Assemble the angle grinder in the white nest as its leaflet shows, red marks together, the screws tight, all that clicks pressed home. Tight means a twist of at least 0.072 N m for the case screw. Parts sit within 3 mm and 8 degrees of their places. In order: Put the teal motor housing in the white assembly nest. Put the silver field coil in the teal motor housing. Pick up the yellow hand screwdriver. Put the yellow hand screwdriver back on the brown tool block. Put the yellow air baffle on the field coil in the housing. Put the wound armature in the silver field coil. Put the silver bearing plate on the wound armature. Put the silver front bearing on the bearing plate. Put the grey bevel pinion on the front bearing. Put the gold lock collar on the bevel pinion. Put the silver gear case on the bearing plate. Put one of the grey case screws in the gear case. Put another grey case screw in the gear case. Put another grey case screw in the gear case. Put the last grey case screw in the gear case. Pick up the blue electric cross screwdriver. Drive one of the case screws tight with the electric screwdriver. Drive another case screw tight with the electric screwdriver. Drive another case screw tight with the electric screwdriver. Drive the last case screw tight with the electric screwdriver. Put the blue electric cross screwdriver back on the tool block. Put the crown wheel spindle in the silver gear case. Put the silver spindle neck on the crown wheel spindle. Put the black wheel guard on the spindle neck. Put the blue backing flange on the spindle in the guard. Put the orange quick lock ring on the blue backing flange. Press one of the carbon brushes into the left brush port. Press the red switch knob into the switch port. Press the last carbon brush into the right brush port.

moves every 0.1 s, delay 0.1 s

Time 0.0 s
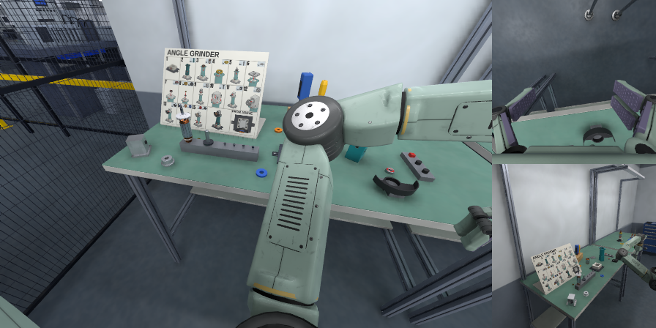C539 R611575284500600500407500538120e534542321 E523539

hold
R500498500
R500491500e500491500
R500483500e500482500
R500476500e500477500
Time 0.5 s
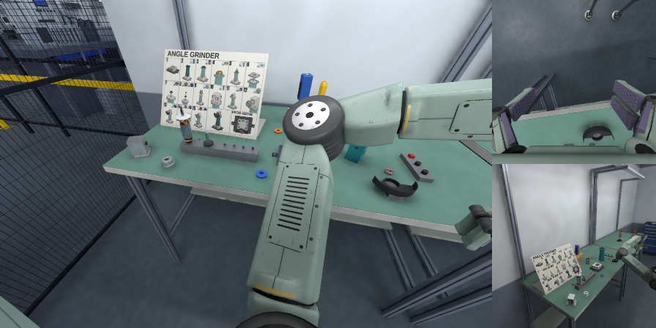C539 R611575284500600500407500538120e534541321 E523539

R500474500e501477499
R500476500e500478499
R500479500e500479500
R500481500e500480500
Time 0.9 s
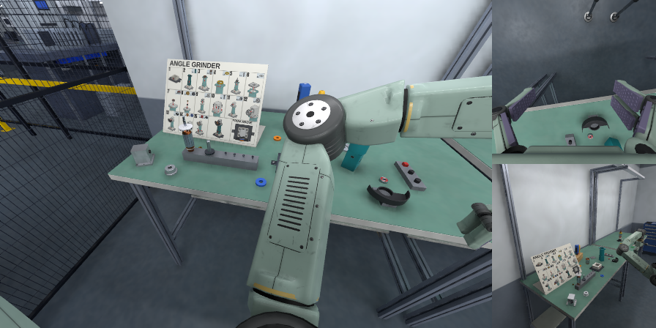C539 R611573284500600500407500538120e534542321 E523539

R500483500e500481501
R500489500e499486502
hold
R500501500
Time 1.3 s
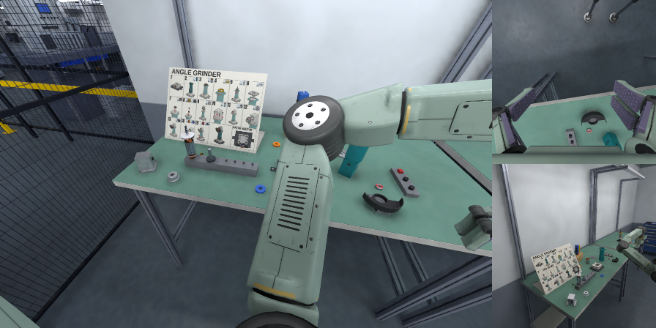C539 R611575284500600500407500538120e534542321 E523539

hold
hold
hold
B504501500
B516504500
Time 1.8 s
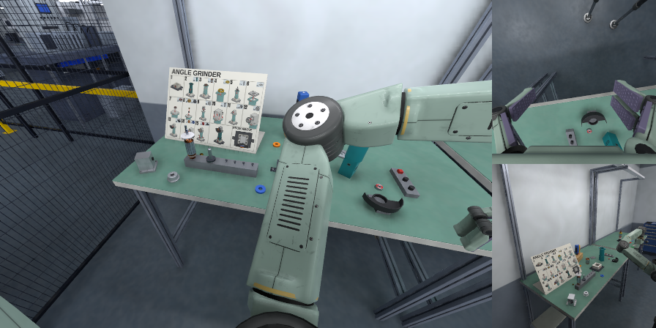C539 R611575284500600500407500538120e534542321 E523539

B532508500
B544512500
B547513500
B543512500
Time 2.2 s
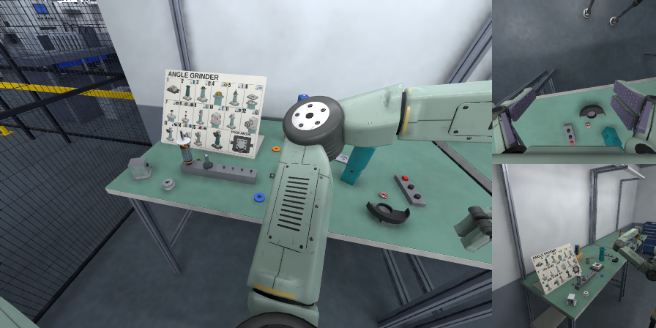C539 R611575284500600500407500538120e534542321 E523539

B531508500
B515504500
hold
hold
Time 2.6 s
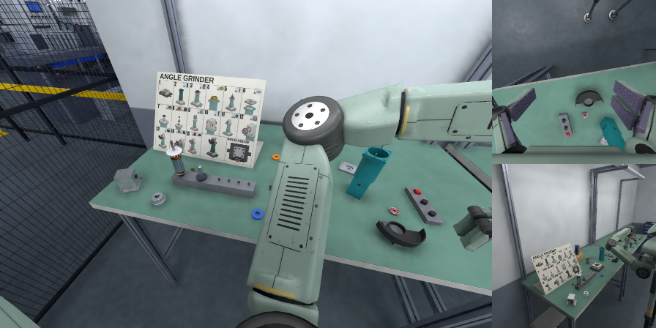C539 R611575284500600500407500538120e533542320 E523539

hold
hold
hold
hold
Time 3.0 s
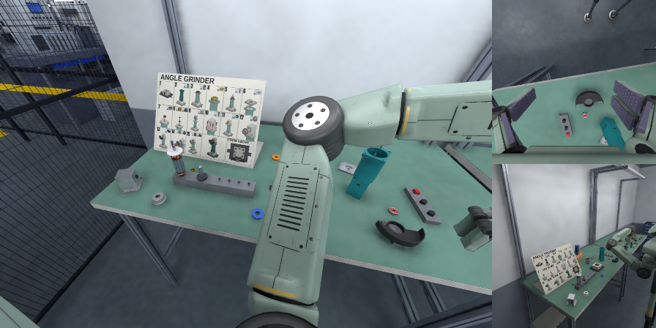C539 R611575284500600500407500538120e534542321 E523539

R499500515498493499468
R498500533496486497500
R497499548495480496500
R497497556495475496500
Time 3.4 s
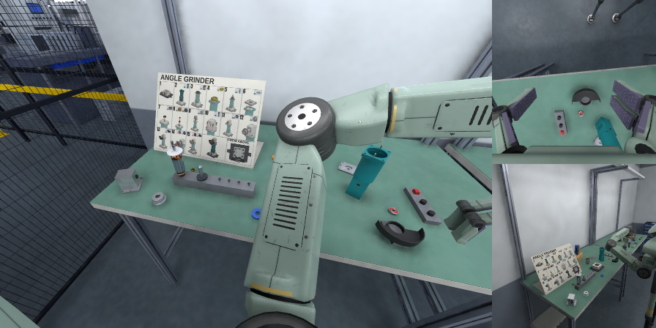C539 R611575290502600497404503528116e529543323 E523539

R496496559495472497500
R496494560495471498500
R496492562496470500500
R495491562497471501500
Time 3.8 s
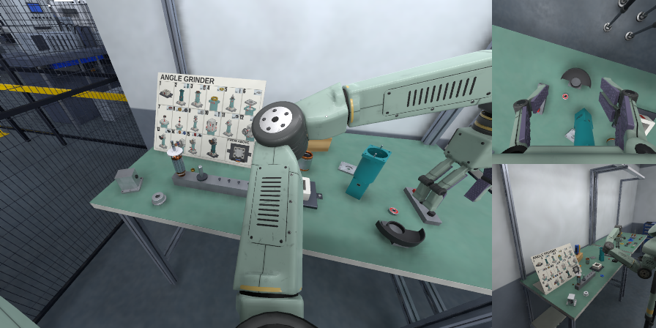C539 R609573316509599491401508487088e519546326 E523539

R493490562499470503500
R492491559501471505500
R491492556503472506500
R491495550504476506500
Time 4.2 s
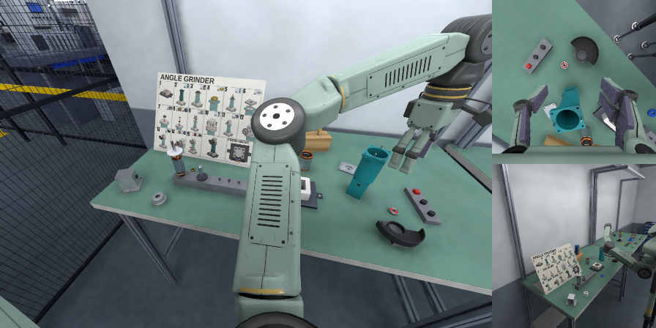C539 R605569346508599493419502441088e521543324 E523539

R491497542505481507500
R493499529505487506500
R497500515504493503500
hold
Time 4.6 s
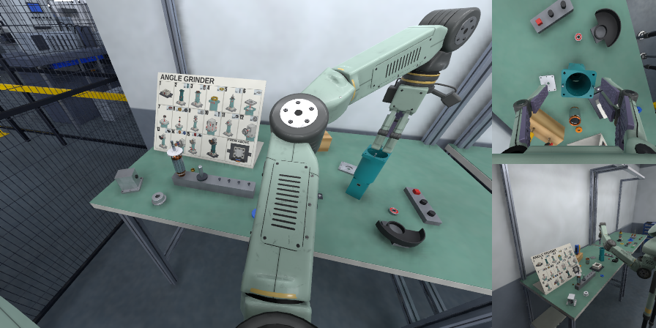C539 R601568361501600498436499423088e527541322 E523539

hold
hold
hold
hold
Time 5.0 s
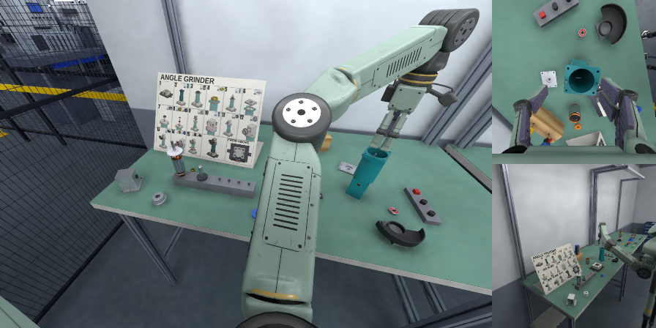C539 R601568362500600500437500422088e527541322 E523539

R497502494500505500500
R494505489500509501500
R495512491500507501500
R498520495
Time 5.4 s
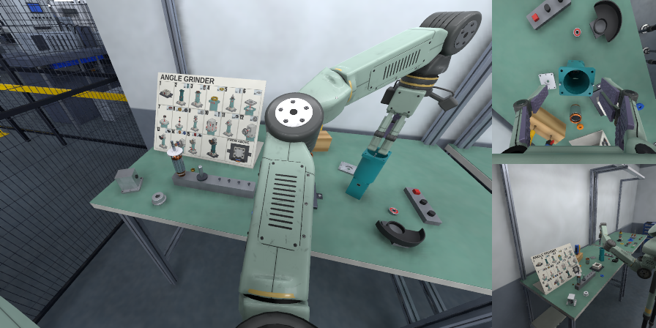C539 R599571359500600501431500428088e523542323 E523539

R499522499499501500500
R500517500
R500509500
hold
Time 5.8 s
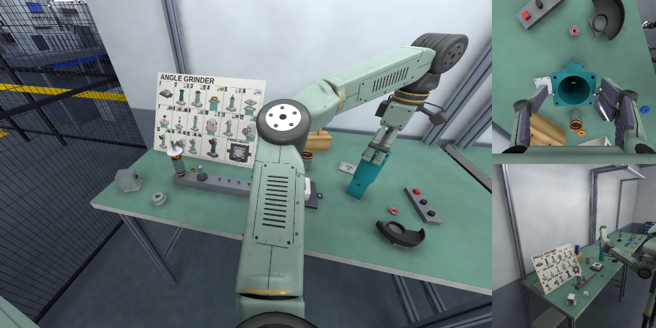C539 R599578358500600500430499428088e520545325 E523539

R500500500
hold
R500500500500500500460
R500500500500500500460
R500500500500500500460
R500500500500500500460
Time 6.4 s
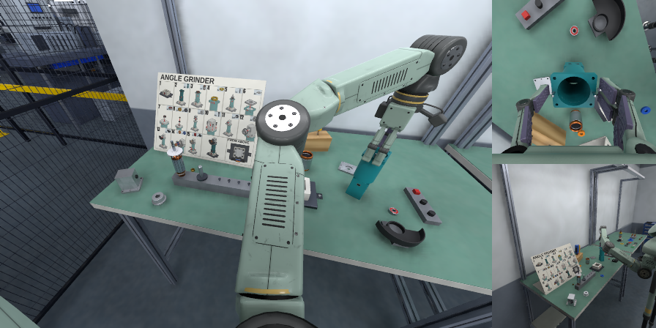C539 R599578358500600500430499428080e520545325 E523539

R500500500500500500460
R500500500500500500490
R500500500500500500490
R500500500500500500490
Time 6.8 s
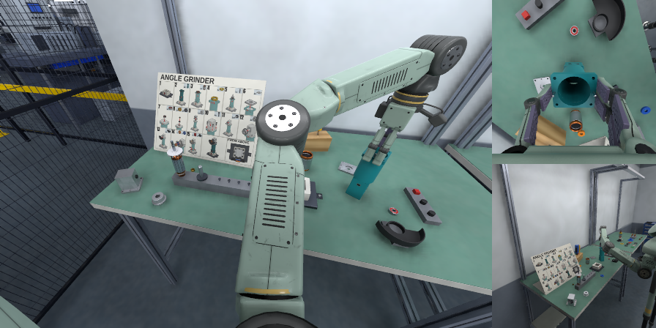C539 R599578359500600500430499428070e520545325 E523539

R500499500
R498491500500498500500
R496482500499494500500
R491479501498486500500
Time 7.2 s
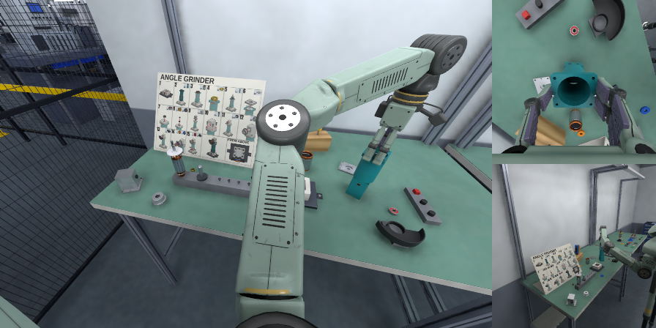C539 R599577359499600499431499428069e520544325 E523539

R487482502497477501500
R484484503498473502500
R485485502500473503500
R485486502502472503500
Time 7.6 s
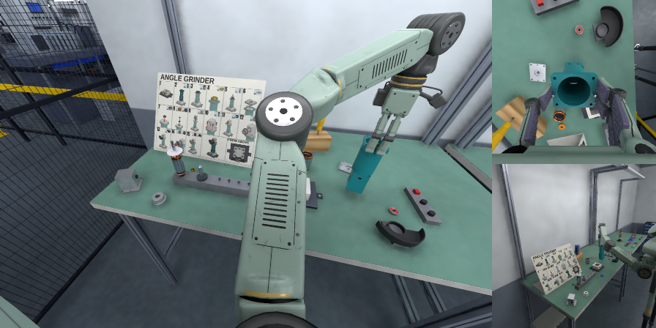C539 R594569359499600496456496410069e519540323 E523539

R485487503503472503500
R484488503504472503500
R484489502504473503500
R482490501504473502500
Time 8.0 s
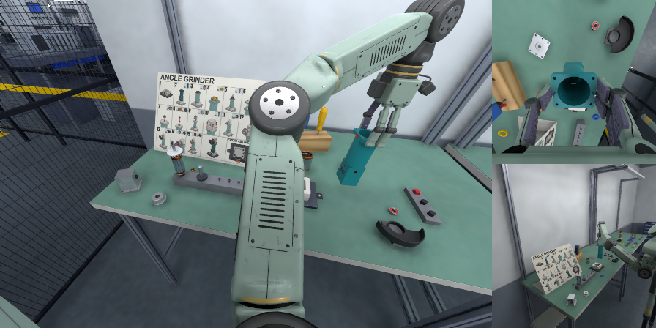C539 R587564360496600499497499400069e516535320 E523539

R482491501505473502500e486494496
R481491502505473501500e485498499
R480493501504472501500e483499498
R478494500504472500500e480499498
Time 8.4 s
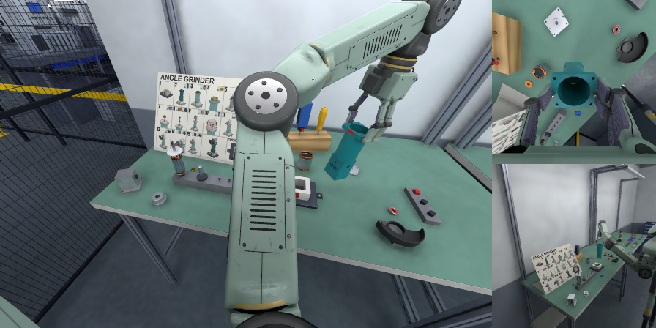C539 R579560361493600504538506408069e510532318 E523539

R476495500505472499500e477499498
R474497500504473498500e474499496
R471499499503472498500e471499494
R467501497501472497500
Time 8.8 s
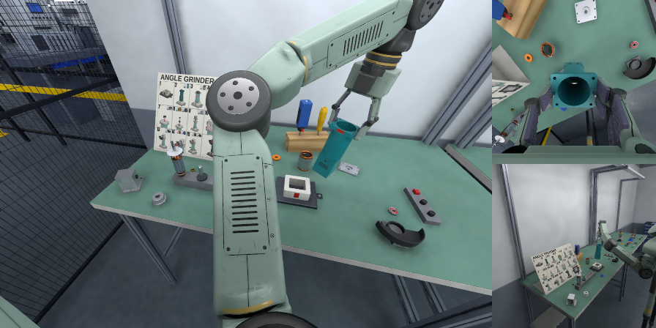C539 R569558361492599507572511432069e500532317 E523539

R465504496499473496500
R462507495497475495500
R464510495496479494500
R474513497496486496500
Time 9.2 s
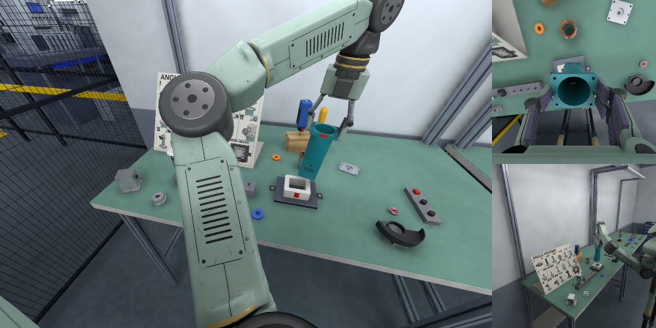C539 R554560359496600504594505466069e484531313 E523539

R487513498497494498500
R496509499
hold
hold
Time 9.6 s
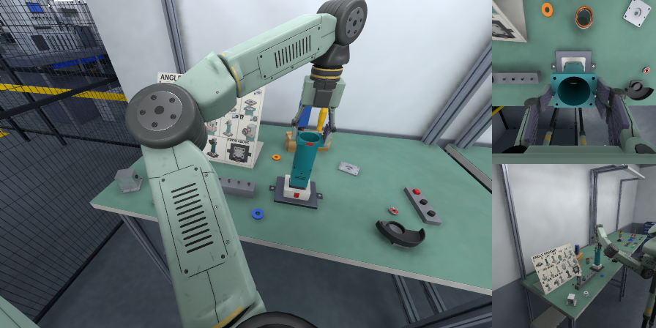C539 R546565358500600500598500479069e475534311 E523539

hold
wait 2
R500500501499499500500
R500502501
R500504501
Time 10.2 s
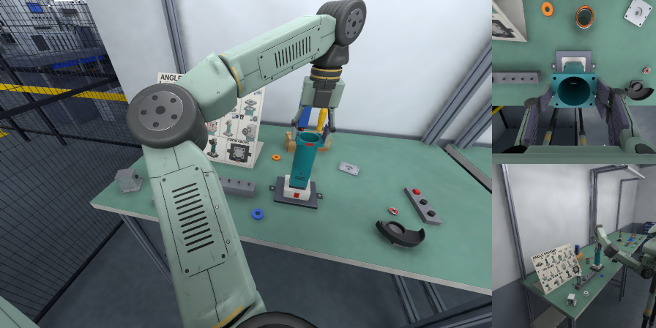C539 R546566358500600499598500479069e475534311 E523539

R500505500
R500505499
R500505500
R500505500
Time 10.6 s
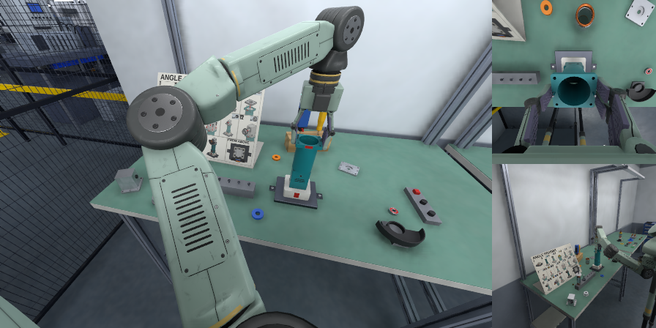C539 R546568358500600499598500479069e475535311 E523539

R500505500
R500504500
R500504500
R500505500
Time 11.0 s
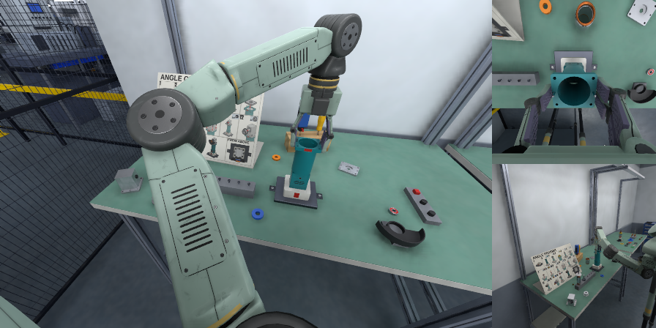C539 R546570358500600499598500479069e474536312 E523539

R499505500
R499505500
R500505500
R500505500
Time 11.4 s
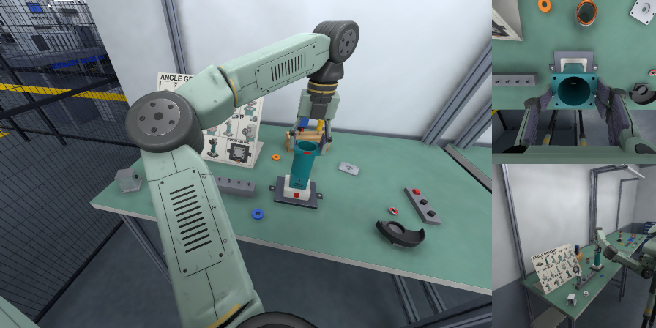C539 R546573358500600499598500479069e473537312 E523539

R500505500
R500505500
R500503500
R500501500
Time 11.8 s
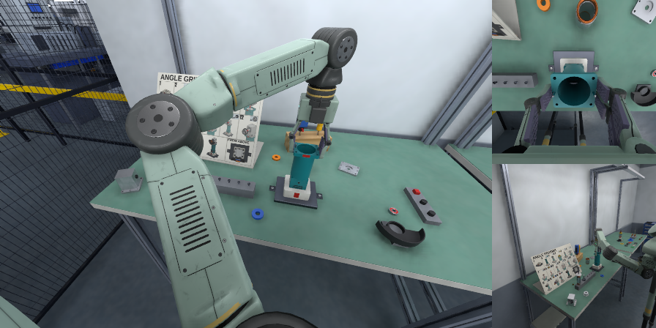C539 R546575358500600499598500479069e473538312 E523539

hold
hold
R500500500
hold
hold
hold
R500499500
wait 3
R500500500500500500514
hold
hold
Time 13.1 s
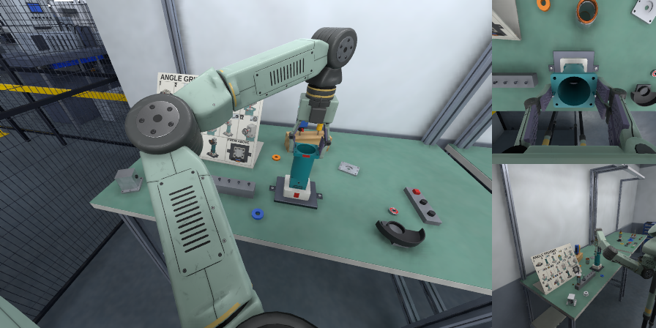C539 R546575358500600499598499479070e472538312 E523539

hold
hold
hold
R500498500
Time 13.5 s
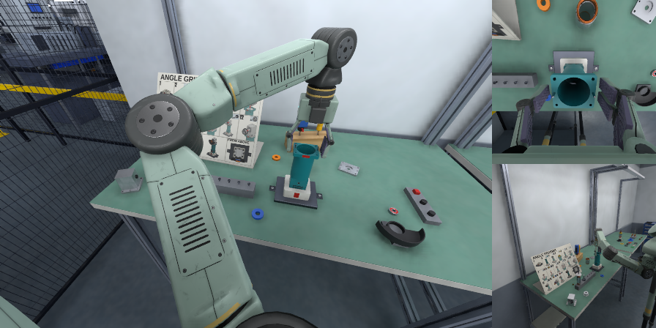C539 R546575358500600499598499479084e472538312 E523539

R500490500
R501482500
R502478502500502500500
R504481506500504500500
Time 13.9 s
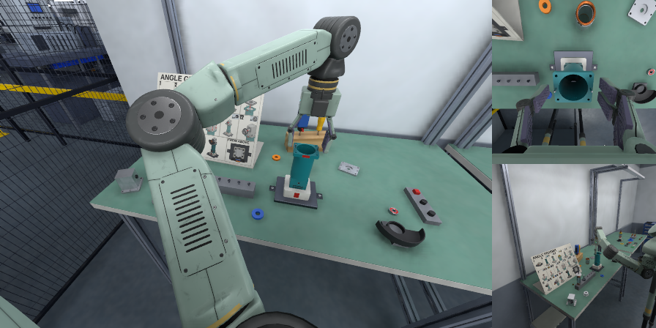C539 R546570358500600499598499479084e474537312 E523539

R509489513500508500500
R513497521500512500500
R515503525500516500500
R517507528500519499500
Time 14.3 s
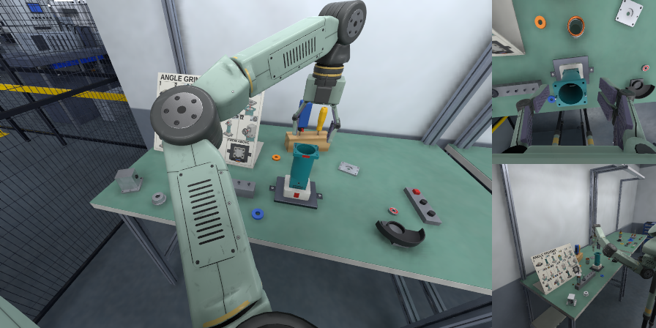C539 R551566367501600498592499461084e484537317 E523539

R517513529500522498500
R516520531501525498500
R514528531502526497500
R513535529503527497500
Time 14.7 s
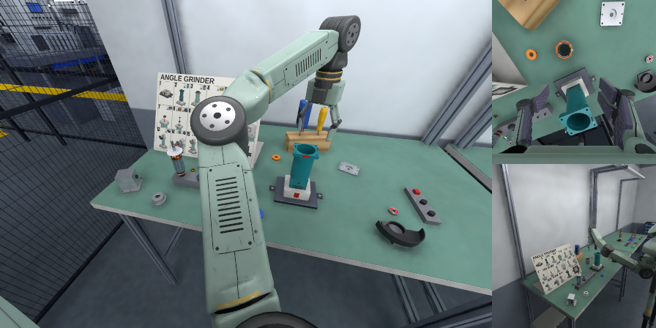C539 R557572378503600498576497435084e492542322 E523539

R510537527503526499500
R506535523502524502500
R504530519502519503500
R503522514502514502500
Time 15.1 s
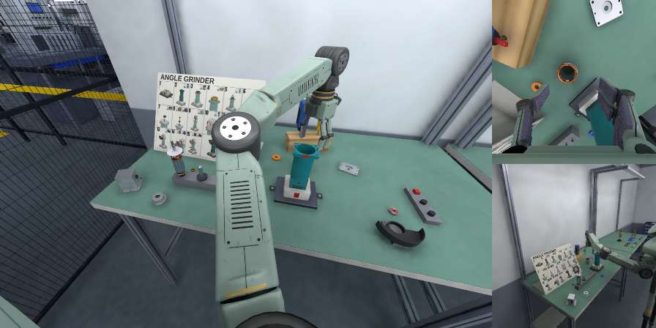C539 R561589390501600499544498410084e500553328 E523539

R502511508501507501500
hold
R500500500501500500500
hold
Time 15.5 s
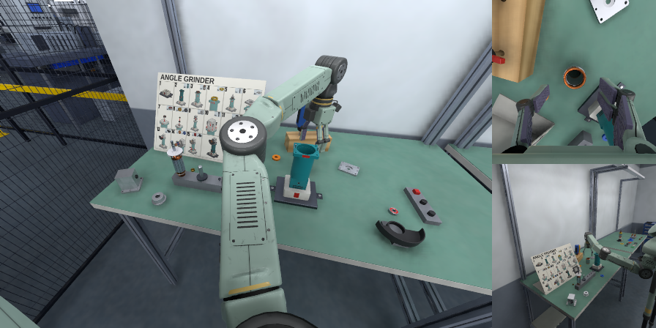C539 R562592392500600499539499408084e502555329 E523539

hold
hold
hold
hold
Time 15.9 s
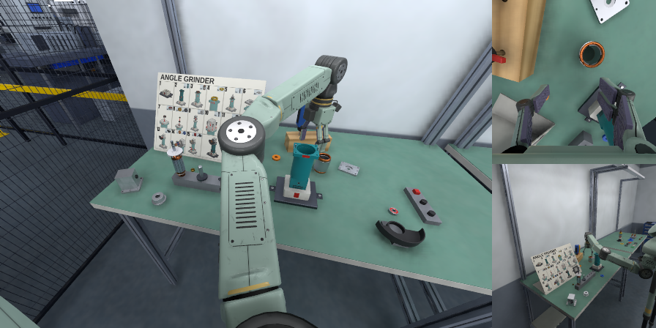C539 R562592392500600500539500408084e501555329 E523539

hold
R514500497500500500482
R529500494
R539500491
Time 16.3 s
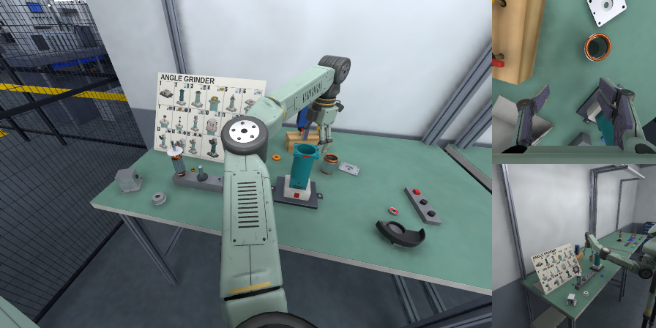C539 R566592391500600500539500408081e503555329 E523539

R539500491
R534500492
R527500493
R515500496
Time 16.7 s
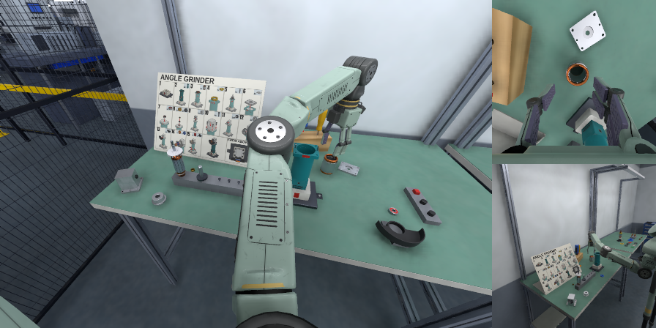C539 R581592388500600500539500408066e515554329 E523539

R505500499500500500500
hold
hold
R499511501
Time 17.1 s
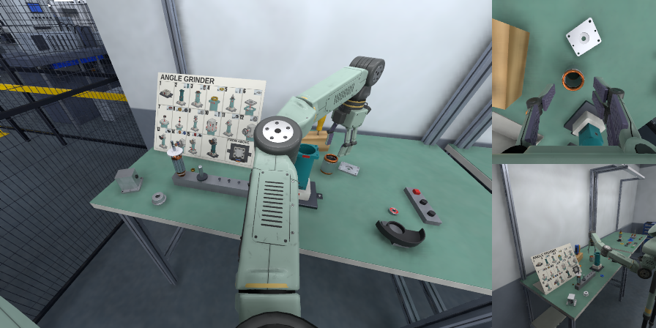C539 R584592387500600500539500408066e519554329 E523539

R499522501
R499525501
R500520500
R499511500
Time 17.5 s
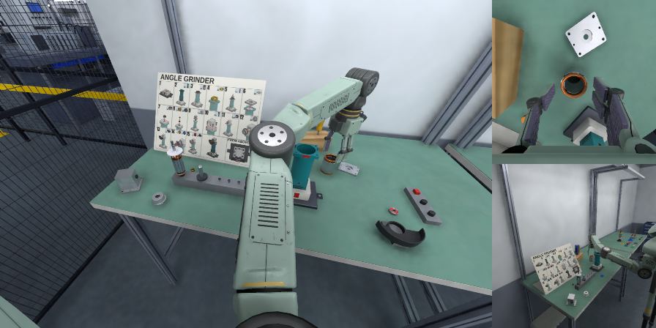C539 R584600387500600500539500408066e517558330 E523539

hold
hold
hold
R500500500500500500460
R500500500500500500460
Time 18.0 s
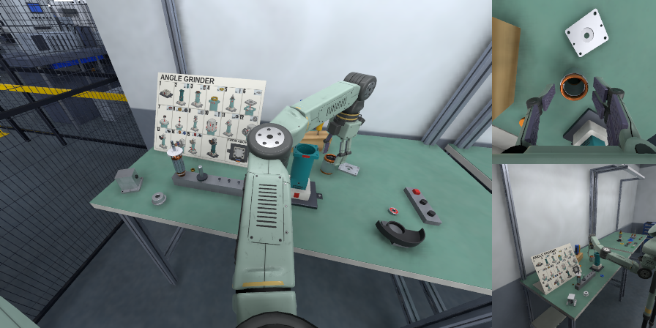C539 R583602388500600500539500408065e515559331 E523539

R500500500500500500460
R500500500500500500460
R500500500500500500460
R500500500500500500490
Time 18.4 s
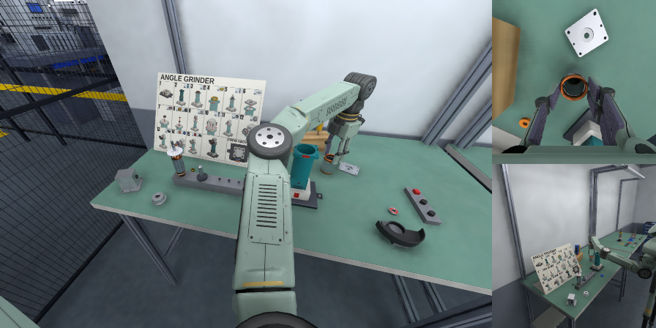C539 R583602387500600500539500408048e515559331 E523539

R500500500500500500490
R500500500500500500490
R500495500
R499486499
